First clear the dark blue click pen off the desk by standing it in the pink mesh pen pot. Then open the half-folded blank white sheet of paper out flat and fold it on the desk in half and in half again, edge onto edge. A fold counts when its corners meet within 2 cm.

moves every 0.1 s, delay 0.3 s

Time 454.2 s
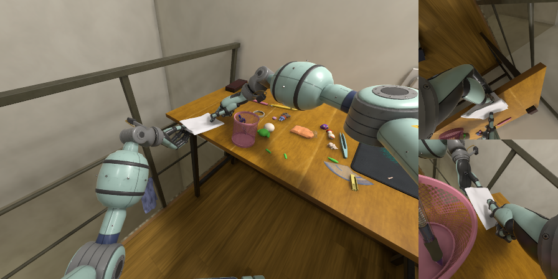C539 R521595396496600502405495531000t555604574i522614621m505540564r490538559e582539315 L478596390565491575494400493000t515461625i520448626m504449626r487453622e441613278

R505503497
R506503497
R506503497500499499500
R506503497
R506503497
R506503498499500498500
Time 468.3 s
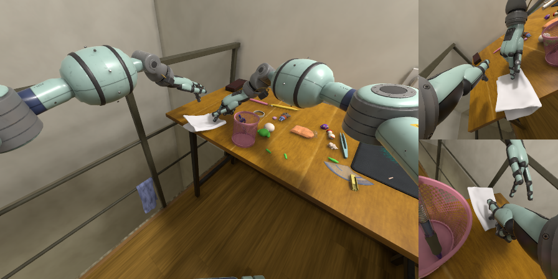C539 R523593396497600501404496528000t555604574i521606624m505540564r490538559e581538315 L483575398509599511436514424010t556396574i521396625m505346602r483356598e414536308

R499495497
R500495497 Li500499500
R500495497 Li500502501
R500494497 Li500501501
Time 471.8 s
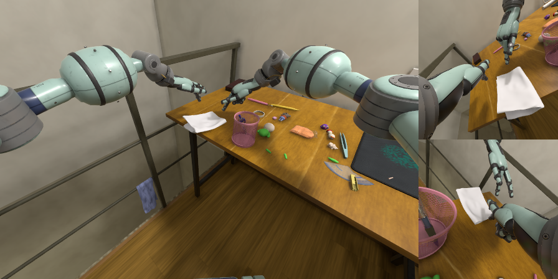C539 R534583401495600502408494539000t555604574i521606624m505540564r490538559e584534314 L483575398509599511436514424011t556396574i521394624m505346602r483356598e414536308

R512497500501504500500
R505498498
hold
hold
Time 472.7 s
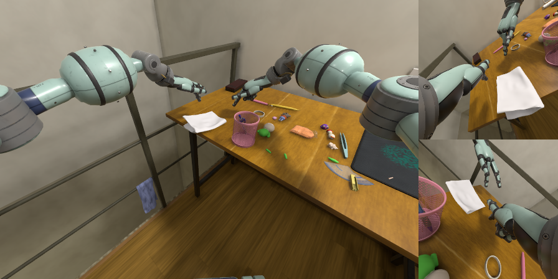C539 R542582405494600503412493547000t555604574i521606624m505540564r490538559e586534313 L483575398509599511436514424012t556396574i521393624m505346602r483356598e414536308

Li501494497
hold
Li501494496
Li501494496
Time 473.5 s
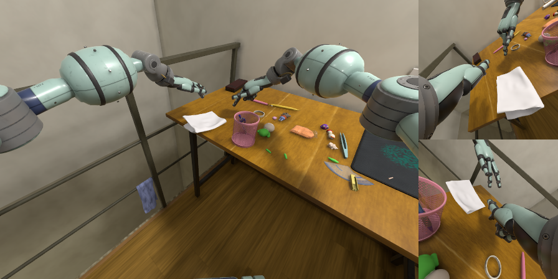C539 R542582405494600503412493547000t555604574i521606624m505540564r490538559e586534313 L483575398509599511436514424020t556396574i525377615m505346602r483356598e414536308

Li500493494
Li501492493
Li501492492
L500499497i501494494
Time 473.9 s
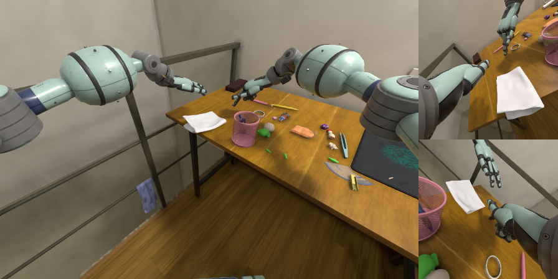C539 R542582405494600503412493547000t555604574i521606624m505540564r490538559e586534313 L483575398509599511436514424024t556396574i526367608m505346602r483356598e414536308

Li500495494
L500499497
hold
Li500499499
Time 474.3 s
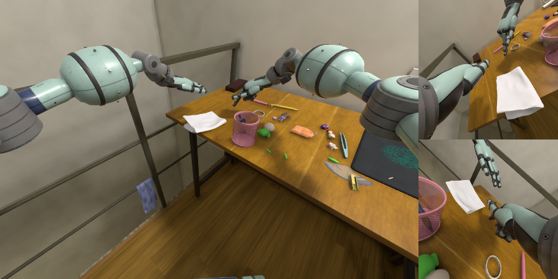C539 R542582405494600503412493547000t555604574i521606624m505540564r490538559e586534313 L483575398509599511436514424029t556396574i527358599m505346602r483356598e414536308

hold
L500499495
L499501491
L498503484499501501500
L498505477497502502500
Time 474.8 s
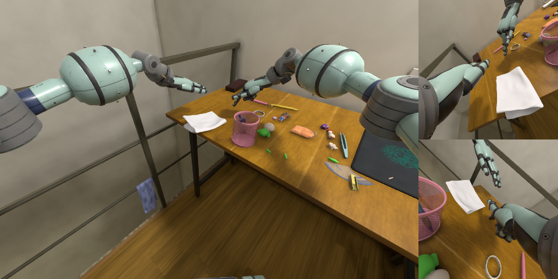C539 R542582405494600503412493547000t555604574i521606624m505540564r490538559e586534313 L483575398509599511436514424030t556396574i527356597m505346602r483356598e414536308

L498506471497503503500
L497507469497503503500
L497508468497503503500
L498508467496502503500e491501495
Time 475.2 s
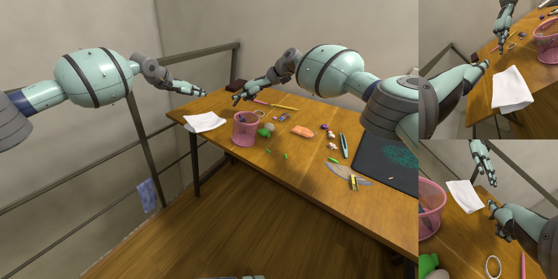C539 R542582405494600503412493547000t555604574i521606624m505540564r490538559e586534313 L483577391507599508435511425030t556396574i527356597m505346602r483356598e408536305

L498508467496502503500e492499495
L498508469497503502500
L498511472497502502500
L499512477498502502500
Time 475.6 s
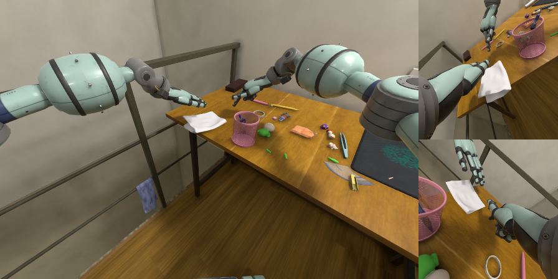C539 R542582405494600503412493547000t555604574i521606624m505540564r490538559e586534313 L481581378503600504432505427030t556396574i527356597m505346602r483356598e401535301

L500515482
L502518486
L502518490499500500500
L501515493
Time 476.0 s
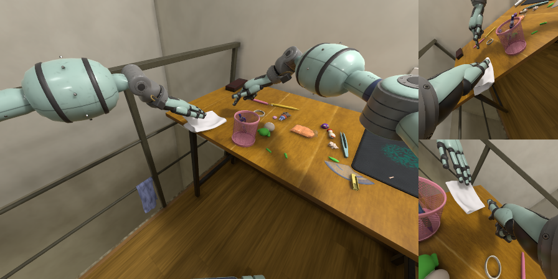C539 R542581405494600503412493547000t555604574i521606624m505540564r490538559e586534313 L480585368500600501429501429030t556396574i527356597m505346602r483356598e397536299

L501511496
L500510497
L500508498
L500507499
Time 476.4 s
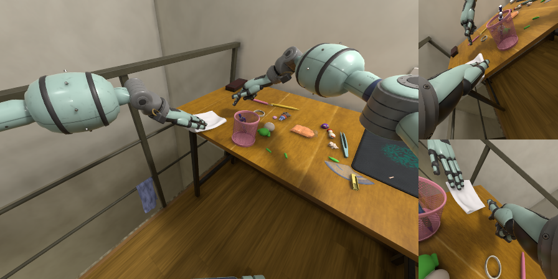C539 R542581405494600503412493547000t555604574i521606624m505540564r490538559e586534313 L481592364500600500429500429030t556396574i527356597m505346602r483356598e396539298

L500506499
L500506498
L500505498
L500504498
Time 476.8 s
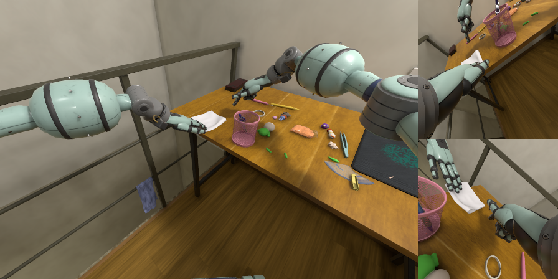C539 R542581405494600503412493547000t555604574i521606624m505540564r490538559e586534313 L481596364500600500429500429030t556396574i527356597m505346602r483356598e396541299

L500503498
L500503499
L500503499
hold
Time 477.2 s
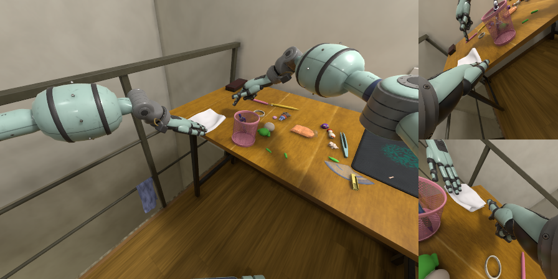C539 R542581405494600503412493547000t555604574i521606624m505540564r490538559e586534313 L481598364501600500429501429030t556396574i527356597m504345600r483355597e396542299

hold
hold
L501502499
L502502499
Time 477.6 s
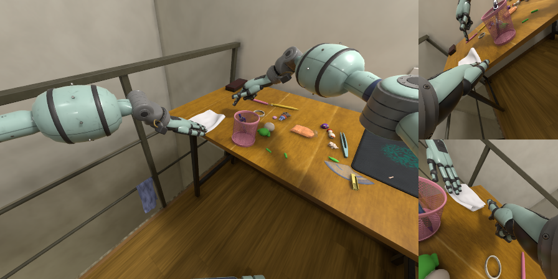C539 R542581405494600503412493547000t555604574i521606624m505540564r490538559e586534313 L481598364501600501429502429031t556396574i527356597m504344599r483355597e396542298

L504501500
L505501501
L506501502e513500509
L506501502
L506501502
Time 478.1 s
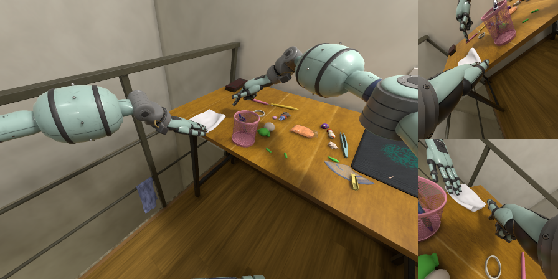C539 R542581405494600503412493547000t555604574i521606624m505540564r490538559e586534313 L482598365501600501429502429031t556396574i527356597m504344599r483355597e397542299

R500500496 L506502502
L505502502
L506501502
L506501501
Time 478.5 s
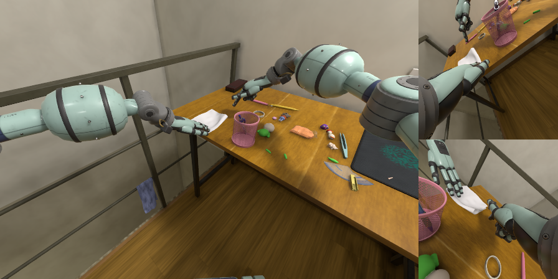C539 R542582405494600503412493547000t555604574i521606624m505540564r490538559e586534313 L484599366501600501429501429031t556396574i527356597m504344599r483355597e399542301

L506501501
L506501502
L505501502
L504501501
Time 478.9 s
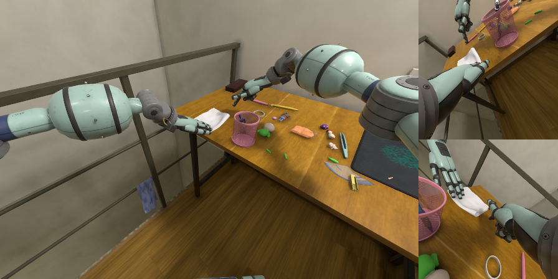C539 R542582405494600503412493547000t555604574i521606624m505540564r490538559e586534313 L486599368501600501429501429031t556396574i527356597m504344599r483355597e401542302

L503502500
hold
hold
hold
